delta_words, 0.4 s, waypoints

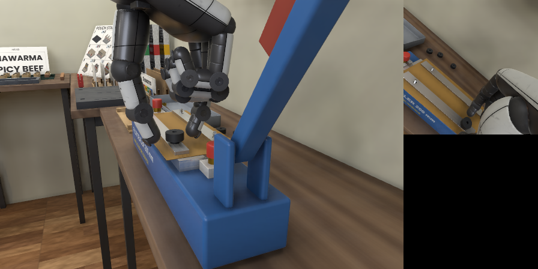R -35 102 355, 0 100 -1, 88 0 48, 18, tips 21 39 177, 21 94 178, 9 61 106, -14 57 94, -30 56 84. Base. Camera 205, 0 31 95, 100 0 0

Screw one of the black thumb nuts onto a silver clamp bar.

R right 1 away 1 ccw 33 close 1t500500500i500499499m500500500r500500500l500500500 B500500500
